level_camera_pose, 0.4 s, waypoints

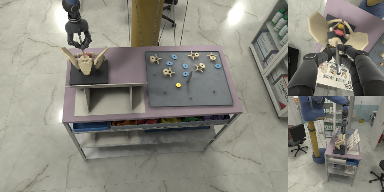R -273 979 876, 1 100 0, 92 -1 38, 0, tips 0 -9 175, 15 12 178, -15 2 174. Base. Camera 2159, 5 86 51, 100 -6 0
R432745469501600500592499538000t500500500i500500500m500500500 B500500500

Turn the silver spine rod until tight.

R430745469500600500592500460000t500517491i500481492m500494496
